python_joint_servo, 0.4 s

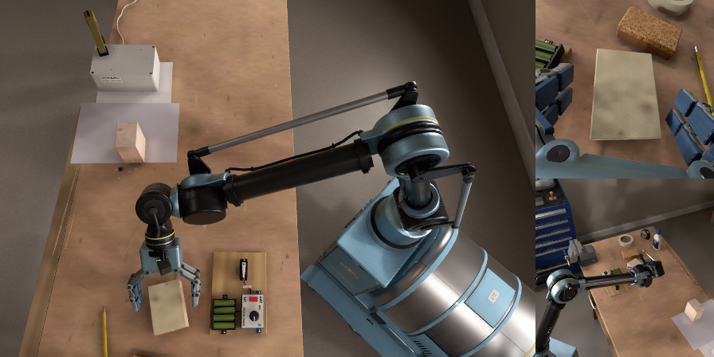R joints -53 30 114 -130 -87 -88, 566 721 45, -59 50 -64, 65 76 0, 120. Camera 409 657 938, 22 -35 -91, -71 -70 9
arm.servo_j([-0.919, 0.515, 1.987, -2.272, -1.526, -1.543])
arm.gripper.move(0.120)

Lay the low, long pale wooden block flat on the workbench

arm.servo_j([-0.929, 0.523, 2.002, -2.271, -1.520, -1.536])
arm.gripper.move(0.080)
